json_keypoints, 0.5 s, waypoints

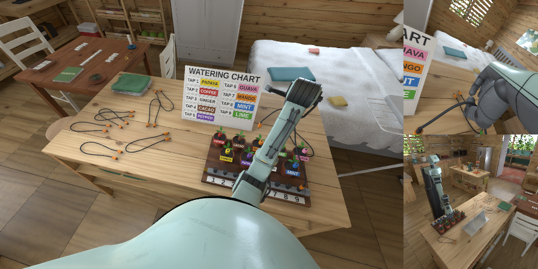R 684 -214 1058, 19 -2 -98, 86 -48 17, 0, tips 22 44 129, 25 68 131, 8 53 90, -13 48 80. Base. Camera 102 18 1548, 59 15 -79, 25 -97 0
{"arm": {"points": [661.5, -211.0, 1176.1, 675.3, -209.1, 1056.5, 692.4, -218.8, 1060.0], "thumb": [22.5, 44.3, 128.6], "index": [24.6, 68.4, 130.5], "middle": [8.2, 52.6, 89.9], "ring": [-13.3, 48.3, 79.6]}, "base": [0.0, 0.0, 0.000]}

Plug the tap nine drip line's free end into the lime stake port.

{"arm": {"points": [675.2, -223.0, 1161.0, 689.8, -213.1, 1041.9, 705.1, -226.6, 1044.4], "thumb": [22.1, 44.8, 128.8], "index": [24.5, 68.6, 130.6], "middle": [8.2, 52.6, 90.2], "ring": [-13.3, 48.3, 79.7]}}
